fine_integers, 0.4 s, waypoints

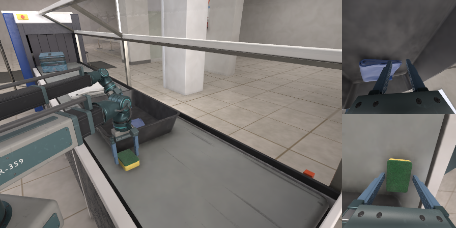R 480 -337 31, 0 0 -100, -71 71 0, 80. L 864 -206 74, -8 -57 -82, 87 -44 22, 40. Camera -139 -611 529, 90 13 -42, 13 -99 -1
47983,-33740,3127,12046,-28966,23,7958,86392,-20576,7418,22648,12973,-5020,3990

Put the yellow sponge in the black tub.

47975,-33719,2181,12048,-28961,27,7957,86407,-20498,6696,22529,12907,-5117,3990
